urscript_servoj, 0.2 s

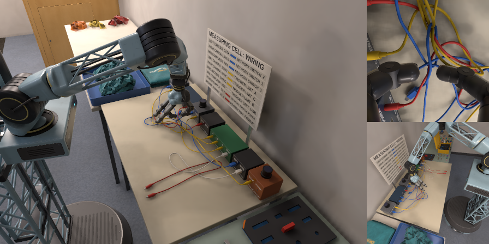R joints 14 65 53 104 -69 51 -108, 660 265 58, 0 0 -100, -100 -4 0, 22, tips 0 -23 158, 30 125 157, 0 21 160, -30 124 157. Torso joints 607. Base. Camera 413 -843 909, 19 76 -62, 97 -23 1
servoj([0.2453, 1.1408, 0.9311, 1.8099, -1.2089, 0.8929, -1.8850])
rq_move(219)
set_thumb([0.000, -0.023, 0.158])
set_index([0.030, 0.125, 0.157])
set_middle([0.000, 0.021, 0.160])
set_ring([-0.030, 0.124, 0.157])
set_torso([0.607])
set_base([0.000, 0.000, 0.0000])

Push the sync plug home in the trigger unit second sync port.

servoj([0.2639, 1.1103, 0.9549, 1.8228, -1.1798, 0.9104, -1.9019])
rq_move(217)
set_middle([0.000, 0.022, 0.160])
set_base([0.000, 0.000, 0.0003])
